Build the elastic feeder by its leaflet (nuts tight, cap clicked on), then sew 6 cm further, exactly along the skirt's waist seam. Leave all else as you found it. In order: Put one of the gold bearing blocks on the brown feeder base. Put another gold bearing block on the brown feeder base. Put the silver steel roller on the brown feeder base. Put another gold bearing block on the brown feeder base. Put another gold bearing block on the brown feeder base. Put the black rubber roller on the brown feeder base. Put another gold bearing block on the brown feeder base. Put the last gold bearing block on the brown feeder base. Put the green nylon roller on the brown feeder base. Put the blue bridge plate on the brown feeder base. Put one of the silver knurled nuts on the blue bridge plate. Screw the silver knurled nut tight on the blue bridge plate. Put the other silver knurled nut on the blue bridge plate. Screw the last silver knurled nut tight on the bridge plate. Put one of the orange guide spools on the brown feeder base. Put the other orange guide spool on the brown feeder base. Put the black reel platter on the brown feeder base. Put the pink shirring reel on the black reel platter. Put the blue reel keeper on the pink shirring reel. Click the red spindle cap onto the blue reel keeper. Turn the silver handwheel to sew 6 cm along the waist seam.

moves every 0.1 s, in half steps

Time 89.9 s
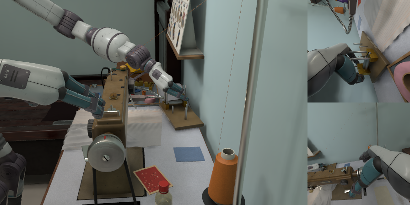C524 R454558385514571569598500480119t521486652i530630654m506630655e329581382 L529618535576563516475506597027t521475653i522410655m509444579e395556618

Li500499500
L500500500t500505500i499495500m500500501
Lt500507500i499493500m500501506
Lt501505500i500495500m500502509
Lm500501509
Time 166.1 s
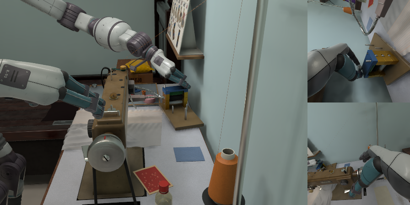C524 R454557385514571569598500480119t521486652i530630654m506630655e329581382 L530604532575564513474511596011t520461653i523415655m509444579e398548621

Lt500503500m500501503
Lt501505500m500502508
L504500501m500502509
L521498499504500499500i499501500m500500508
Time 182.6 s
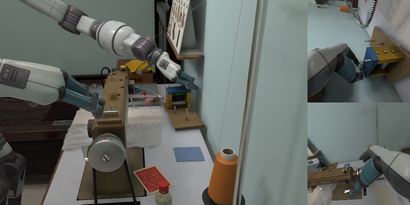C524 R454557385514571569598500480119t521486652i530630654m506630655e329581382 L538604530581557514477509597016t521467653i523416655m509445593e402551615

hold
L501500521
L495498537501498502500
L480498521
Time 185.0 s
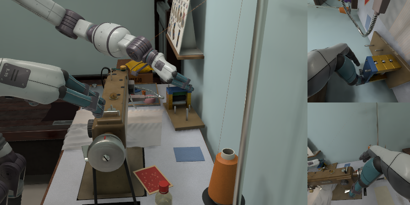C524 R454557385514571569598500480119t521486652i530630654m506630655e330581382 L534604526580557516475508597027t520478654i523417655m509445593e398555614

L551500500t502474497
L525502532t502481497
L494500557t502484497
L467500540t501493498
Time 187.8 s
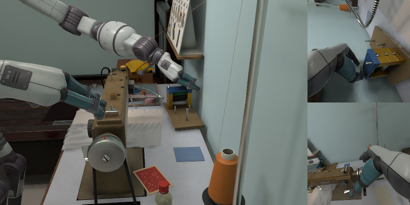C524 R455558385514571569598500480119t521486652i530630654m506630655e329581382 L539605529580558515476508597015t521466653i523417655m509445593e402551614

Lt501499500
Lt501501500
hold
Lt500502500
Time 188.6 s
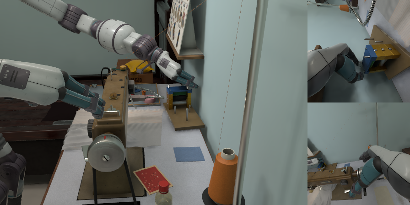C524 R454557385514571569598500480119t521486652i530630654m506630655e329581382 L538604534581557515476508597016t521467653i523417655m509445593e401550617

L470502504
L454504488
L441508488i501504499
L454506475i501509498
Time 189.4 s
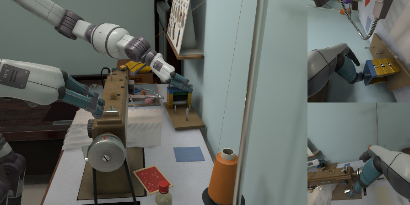C524 R454557385514571569598500480119t521486652i530630654m506630655e329581382 L532604525580557516476508597018t523470653i523417655m509446593e397556614

L558504508
L550506524
L521506556t498493499
L489506556
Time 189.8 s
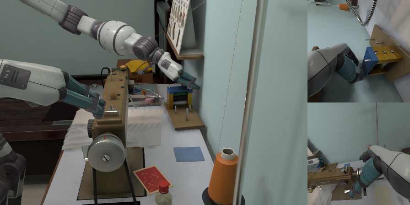C524 R455558385514571569598500480119t521486652i530630654m506630655e329581382 L539605533580557516475508597016t521468653i523417655m509446593e402551615

L460498520t500498500
L446496490
L442500490
L460502480i501510499
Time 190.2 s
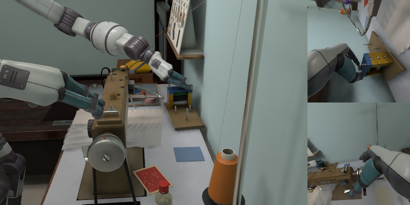C524 R454558384514571569598500480119t521486652i530630654m506630655e329581382 L529604532581557515476508597017t521467653i523414655m509446593e395554620

L494502449i501508499
L524504444i500502500
L541504478i500499500
L549502507t501500500
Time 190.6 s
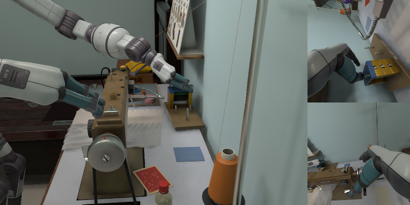C524 R454557384514571569598500480119t521486652i530630654m506630655e330581382 L533604524580557516476508597017t523469653i523418655m509445593e398556613

L559504512
L550506530
L522506560
L488508559
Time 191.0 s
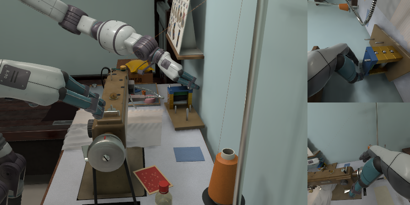C524 R455558385514571569598500480119t521486652i530630654m506630655e329581382 L539605533580557516475508597017t522468653i523417655m509446593e402550615

L462498519
L448496490
L439502487
L454506475i501509499
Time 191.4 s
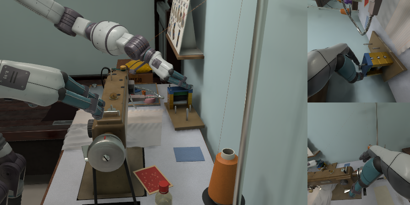C524 R454558384514571569598500480119t521486652i530630654m506630655e329581382 L529605532580557515476508597017t521468653i523414655m509446593e395553620

L493502447i501509499
L524498444i500502500
L540502480i500499500
L547500508
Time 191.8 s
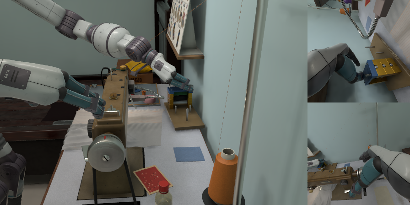C524 R454557385514571569598500480119t521486652i530630654m506630655e330581382 L533604525580557516476508597018t523470653i523418655m509445593e398556614

L554502510
L547506514
L521508527500502500500t497494499
L489510523500494500500t499494499
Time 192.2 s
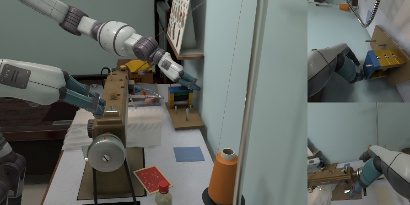C524 R455558385514571569598500480119t521486652i530630654m506630655e329581382 L540605529580557516475507597016t521468653i523417655m509446593e403551613

L464502506496478499500
L463498489495468497500t500499500
L483500493499462498500t502501501
L499502496501468497500t502502501
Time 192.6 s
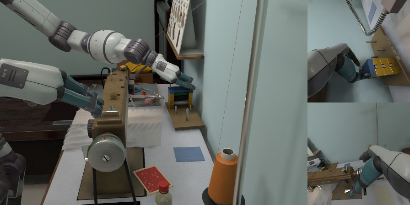C524 R453557385514571569598500480119t521486652i530630654m506630655e329581382 L534604528575558532455510589015t521467653i523417655m509445593e392568603

hold
hold
L499502504500498500500t501500500
hold
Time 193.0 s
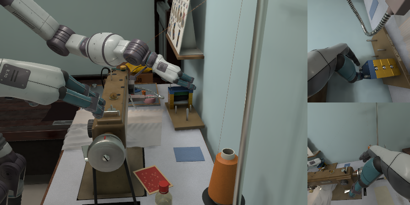C524 R454557385514571569598500480119t521486652i530630654m506630655e330581382 L534604529574557535451510586015t520467653i523417655m509445593e390572598

hold
hold
L506502498
L510502499t501498500i500502500
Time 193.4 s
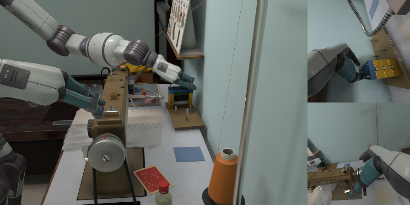C524 R454557385514571569598500480119t521486652i530630654m506630655e329581382 L535605529574557536451510586016t520467653i523417655m509445593e390572598

L508502499t501494500i500505500
Li500505500
Lt501494500i500506500
Lt501500500i500506500
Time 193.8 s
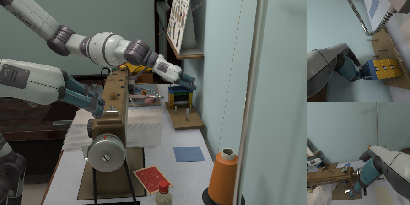C524 R454557385514571569598500480119t521486652i530630654m506630655e329581382 L535605528574557536451510586010t520464654i523421655m509445593e391572598

Li501507500
Li501507499
Li501508499
Li501508499
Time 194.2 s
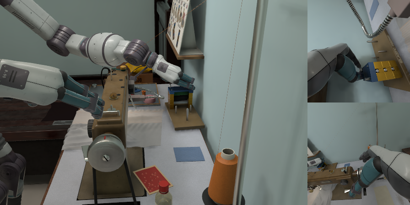C524 R454557384514571569598500480119t521486652i530630654m506630655e329581382 L535604527574557535451510587010t521467654i524427656m509445593e391572597

hold
L509504510i500507499
L501502504t501493499i501506498
Lt501486497i502513496m500500496
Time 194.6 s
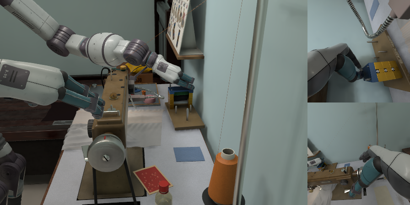C524 R454557385514571569598500480119t521486652i530630654m506630655e329581382 L535604527574557535451510586006t521464654i524430655m509445593e391572597

Lt501482495i503517493
Lt501482495i503518493m500500496
Lm500500496
Lt502484496i503517494
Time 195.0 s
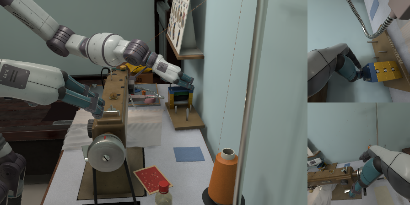C524 R454557385514571569598500480119t521486652i530630654m506630655e329581382 L534604527574557535451510586006t521463653i525430655m509445587e390572597

Lt501492498i501508497m500500499
Lt500499500i500501500m500500503
Lt500500499i500501500m500500503
Li500501500
Lt500501500i500499499
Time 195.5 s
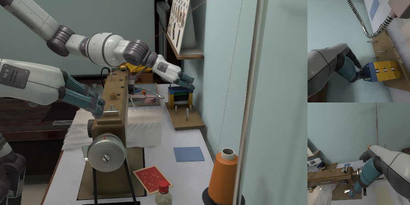C524 R454557385514571569598500480119t521486652i530630654m506630655e329581382 L535604527574557535451510586008t522465653i524428656m509445589e391572597

Lt500502500i500498499
Lt500505500i499494499m500500501
Lt500506500i498490499m500500502
Lt500504500i498491500m500501503
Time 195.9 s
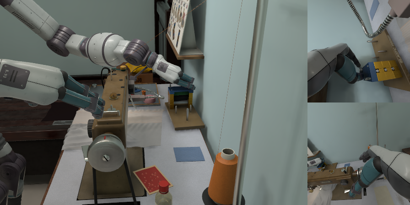C524 R454557385514571569598500480119t521486652i530630654m506630655e329581382 L535604528574557536451510586015t521469653i524422655m509445590e391572597

Lt500501500
L501502502t501499500
L503502503t501498500
L506502504
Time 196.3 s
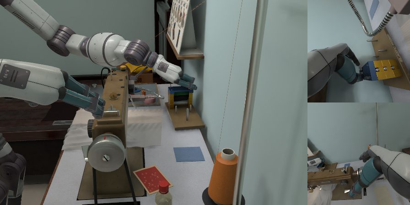C524 R454557385514571569598500480119t521486652i530630654m506630655e329581382 L535604528574557536451510586018t521470653i523416655m509446592e391572597

hold
Lt501499501i500501500
Lt501498501
hold
Lt502498500
hold
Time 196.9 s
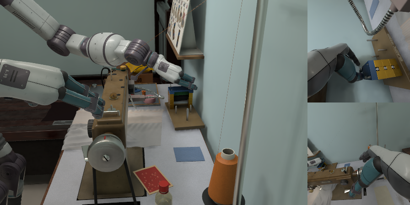C524 R454557385514571569598500480119t521486652i530630654m506630655e329581382 L535604529574557536450510586016t520468654i524416655m509446592e391572598

L503502501499500498500
Lt502497500
L503502501t501498500i500505500
L503502503i500506500
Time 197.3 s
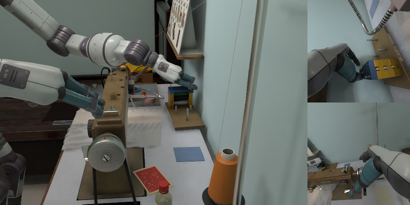C524 R454557385514571569598500480119t521486652i530630654m506630655e329581382 L535604529574557536450510586015t521467654i524416656m509447592e391572597

Li500507500m499499501
Li500508499
Li500509499
Li500510499
hold
Li500510499
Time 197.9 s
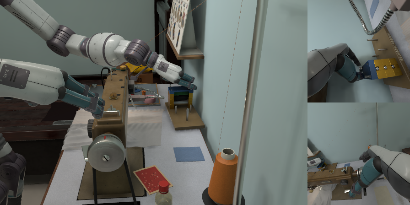C524 R454557385514571569598500480119t521486652i530630654m506630655e329581382 L535604529574557536450510586013t521467654i525419656m509448591e391572597

Li500511499
L503504501i500512498
Li500513498
Li501513498
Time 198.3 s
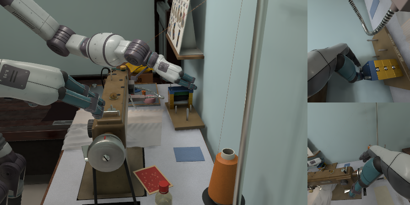C524 R454557385514571569598500480119t521486652i530630654m506630655e329581382 L536604528574557536451510586015t521469654i523422657m509446593e391572597

Lt501496499
Lt501492498i502511496m500500499
Lt501490498i502514495m500500496
Lt501489498i502514495
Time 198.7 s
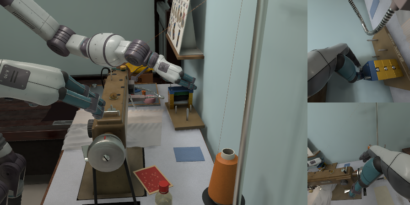C524 R454558385514571569598500480119t521486652i530630654m506630655e329581382 L536604528574557536451511586010t521466653i523425656m509445591e391572597

Li503516495m500500496
Lt501490498i503517495m500500496
Lt501489497i503518494m500500496
hold
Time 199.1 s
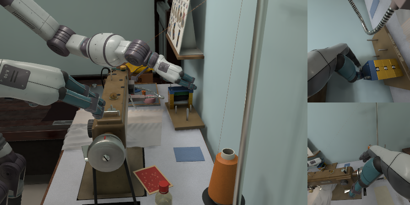C524 R454558385514571569598500480119t521486652i530630654m506630655e329581382 L536604529574557536451511586007t521464653i524427656m509445586e391572597

Lt502487497i503517495m500500496
L500500500i503518494m500500496
Lt502489497i503518494
Lt502487496i503519493m500499497
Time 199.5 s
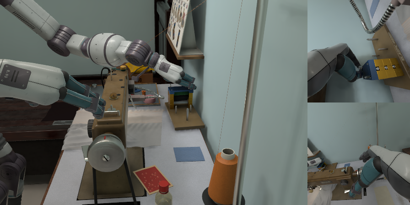C524 R454558385514571569598500480119t521486652i530630654m506630655e329581382 L537605529574557536450510586003t521461652i524429655m509445582e391572597

Li503519493
hold
Lm500500499
Lt502491498i502513496
Lt501497499i501503499
Lt500499500i500501500m500500501
Lt500499500i500501500
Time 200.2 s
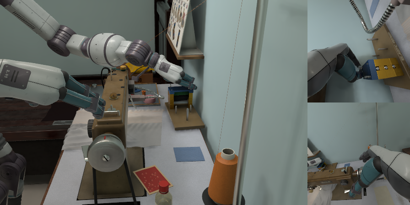C524 R454558385514571569598500480119t521486652i530630654m506630655e329581382 L537605529574557536450510586007t520463653i524426656m509444579e391572597

Lt501500500i500502499
Li500502499
Lt501503499i500500498
Lt502508500i500494498m500500502
